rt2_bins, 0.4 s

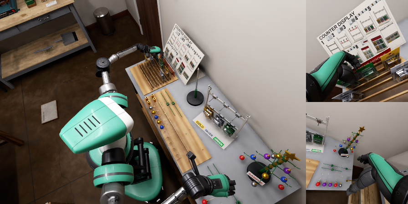R 506 -309 433, 0 0 -100, 100 0 0, 96, tips 15 -12 123, 21 106 124, 4 106 125, -13 107 122, -28 104 102. L 391 716 124, 21 -7 -98, -93 -31 -18, 16, tips 15 -31 124, 24 -63 125, 6 -62 125, -10 -40 66, -21 -39 60. Base. Camera 354 -392 1301, -5 51 -86, 98 -12 -13

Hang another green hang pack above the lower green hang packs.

0 128 128 128 128 128 128 0 128 128 128 128 128 128 128 128 128 128 128 128 128 128 128 129 128 118 128 128 128 211 128 128 128 128 128 128 128 128 128 128 128 128 128 128 128 128 128 128
